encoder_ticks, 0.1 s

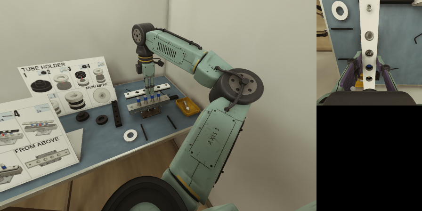R joints 63 113 -75 93 115 -102 -62, 706 -103 173, 0 0 -100, 99 13 0, 35. Torso joints 618. Base. Head -16 43. Camera 236 -23 493, 70 -20 -68, -28 -96 0
2770,3336,1193,3104,3351,883,1340,35,618,0,0,2048,1865,2536

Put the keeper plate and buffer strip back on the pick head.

2771,3333,1192,3106,3349,884,1339,0,618,0,0,2048,1865,2536
